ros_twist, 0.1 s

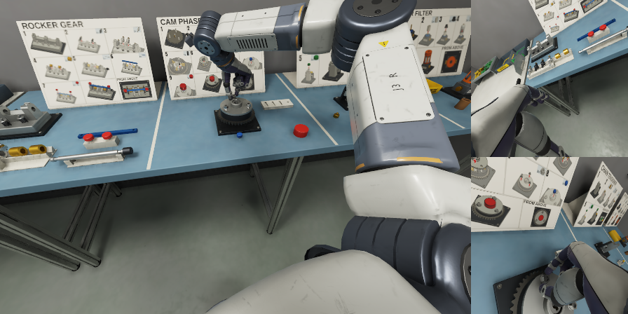R 641 -341 84, -1 0 -100, 36 -93 -1, 9, tips 15 30 124, 16 63 125, 6 45 64, -10 43 56, -22 41 52. L 400 401 164, 0 0 -100, -100 0 0, 96, tips 15 12 123, 21 -106 124, 4 -106 125, -13 -107 122, -28 -104 102. Base. Head -31 46. Camera 119 -40 385, 60 -35 -72, -51 -86 0

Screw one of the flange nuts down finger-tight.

right_twist: {linear: {x: 0.001, y: 0.001, z: 0.005}, angular: {x: 0.04, y: 0.00, z: 2.02}}
right_gripper: {position: 0.008}
right_thumb: {thumb_x: 0.000, thumb_y: 0.000, thumb_z: 0.000}
right_index: {index_x: 0.000, index_y: 0.000, index_z: 0.000}
right_middle: {middle_x: 0.000, middle_y: -0.019, middle_z: 0.009}
right_ring: {ring_x: 0.000, ring_y: -0.021, ring_z: -0.005}
right_little: {little_x: 0.000, little_y: 0.000, little_z: 0.000}
left_twist: {linear: {x: 0.000, y: 0.000, z: 0.000}, angular: {x: 0.00, y: 0.00, z: 0.00}}
left_gripper: {position: 0.096}
left_thumb: {thumb_x: 0.000, thumb_y: 0.000, thumb_z: 0.000}
left_index: {index_x: 0.000, index_y: 0.000, index_z: 0.000}
left_middle: {middle_x: 0.000, middle_y: 0.000, middle_z: 0.000}
left_ring: {ring_x: 0.000, ring_y: 0.000, ring_z: 0.000}
left_little: {little_x: 0.000, little_y: 0.000, little_z: 0.000}
cmd_vel: {linear: {x: 0.000, y: 0.000}, angular: {z: 0.00}}
head: {pan: 0.00, tilt: 0.00}
